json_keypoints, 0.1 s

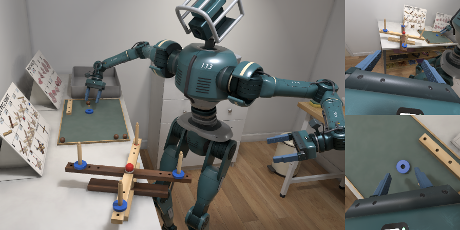R 148 -690 81, 45 19 -87, 38 -92 0, 64. L 209 426 302, 49 -79 -37, -85 -53 0, 110. Base. Camera 1080 637 796, -72 -54 -44, -64 76 10
{"right": {"points": [94.1, -712.9, 185.6, 131.8, -651.9, 80.7, 163.8, -729.0, 80.6]}, "left": {"points": [150.1, 520.5, 347.2, 153.7, 391.7, 302.2, 264.1, 460.4, 302.2]}, "base": [0.0, 0.0, 0.000]}

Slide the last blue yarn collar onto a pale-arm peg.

{"right": {"points": [99.8, -709.8, 174.7, 137.4, -648.9, 69.7, 169.4, -726.1, 69.6]}, "left": {"points": [150.5, 520.2, 347.4, 154.0, 391.5, 302.4, 264.4, 460.1, 302.4]}, "base": [0.2, 0.1, 0.000]}
